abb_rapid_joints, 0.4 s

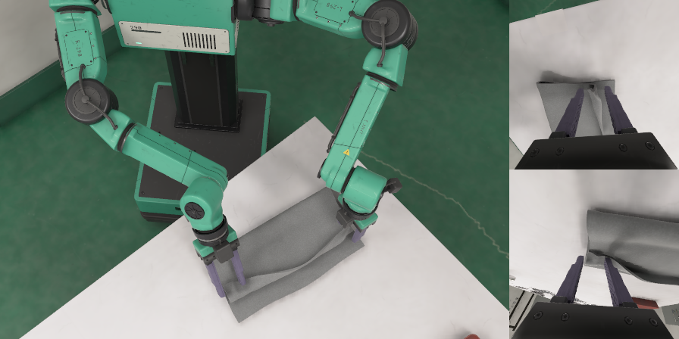R joints 69 -7 -91 61 46 -56 39, 587 161 772, 49 28 -83, -60 79 -9, 40. L joints -47 116 22 101 103 -60 -28, 440 405 773, 0 1 -100, 78 63 0, 40. Torso joints 655. Camera 917 233 2104, -41 -3 -91, -9 100 1
T_ROB_R: MoveAbsJ [69.2,-6.8,-90.7,60.6,45.7,-56.5,39.5], vmax, fine, tool0;
T_ROB_R: g_MoveTo 39.6;
T_ROB_L: MoveAbsJ [-46.6,115.6,21.7,101.2,103.0,-60.4,-28.3], vmax, fine, tool0;
T_ROB_L: g_MoveTo 39.8;
Set_torso [654.8];

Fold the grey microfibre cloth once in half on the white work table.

T_ROB_R: MoveAbsJ [73.2,-4.3,-89.6,65.0,49.2,-59.5,39.1], vmax, fine, tool0;
T_ROB_L: MoveAbsJ [-37.9,111.8,19.6,103.5,102.4,-67.0,-29.3], vmax, fine, tool0;
